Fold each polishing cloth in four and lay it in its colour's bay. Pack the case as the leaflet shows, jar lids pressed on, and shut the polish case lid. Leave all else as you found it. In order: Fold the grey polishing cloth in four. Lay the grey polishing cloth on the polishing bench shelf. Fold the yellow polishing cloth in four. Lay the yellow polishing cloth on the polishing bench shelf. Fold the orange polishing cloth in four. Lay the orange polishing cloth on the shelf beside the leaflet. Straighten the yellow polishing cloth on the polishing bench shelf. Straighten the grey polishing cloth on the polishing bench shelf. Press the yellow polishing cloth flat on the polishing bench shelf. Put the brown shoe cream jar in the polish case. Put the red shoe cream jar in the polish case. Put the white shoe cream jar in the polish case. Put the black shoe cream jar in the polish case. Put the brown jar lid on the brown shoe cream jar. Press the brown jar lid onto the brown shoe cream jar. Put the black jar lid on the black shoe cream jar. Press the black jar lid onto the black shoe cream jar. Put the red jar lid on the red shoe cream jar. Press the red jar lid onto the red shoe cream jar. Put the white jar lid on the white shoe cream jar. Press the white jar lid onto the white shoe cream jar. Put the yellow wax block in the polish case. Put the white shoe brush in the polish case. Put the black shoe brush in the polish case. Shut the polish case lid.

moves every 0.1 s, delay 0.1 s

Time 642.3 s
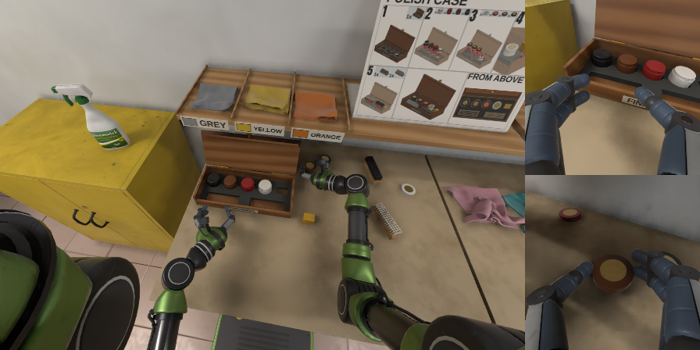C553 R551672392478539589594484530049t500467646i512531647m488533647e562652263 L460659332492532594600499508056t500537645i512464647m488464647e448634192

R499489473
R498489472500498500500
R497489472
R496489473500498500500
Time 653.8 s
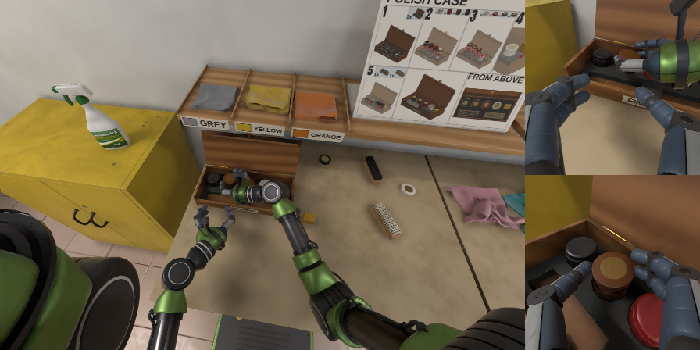C553 R468666370449539576578484560048t500467646i512531647m488533647e546653261 L460659332493532594600499508056t500537645i512464647m488464647e448634192

R500506499
R500505499
R500504499
hold
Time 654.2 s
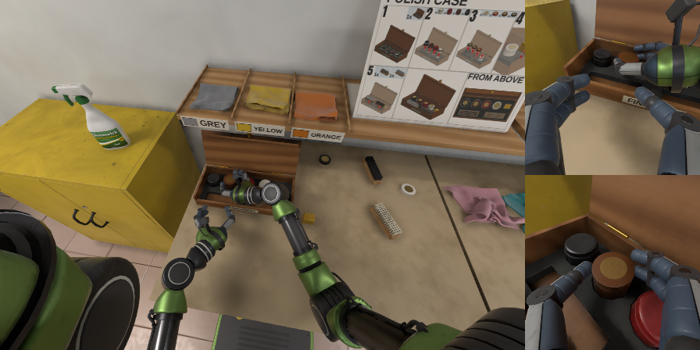C553 R467668370449539576578484560048t500467646i512531647m488533647e546653261 L460659332493532594600499508056t500537645i512464647m488464647e448634192

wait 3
Rm500499500
Rt500499500m500500501
Rt500498500i500502500m500502500
Rt500497500i500503500m500503500
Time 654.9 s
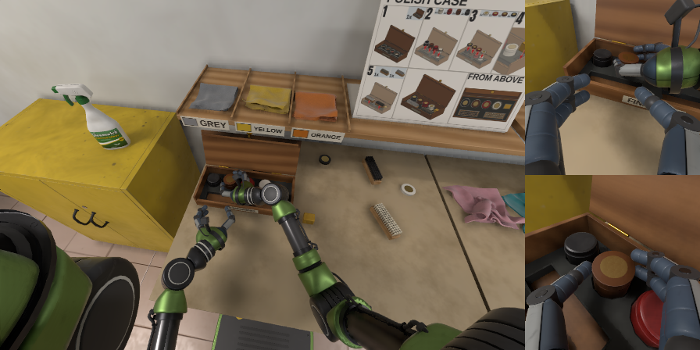C553 R467668370449539576578484560048t500467646i512531647m488534647e546653261 L460659332493532594600499508056t500537645i512464647m488464647e448634192

Rt500496500i500505500m500504499
Rt500496500i500505500
hold
Rm500500499
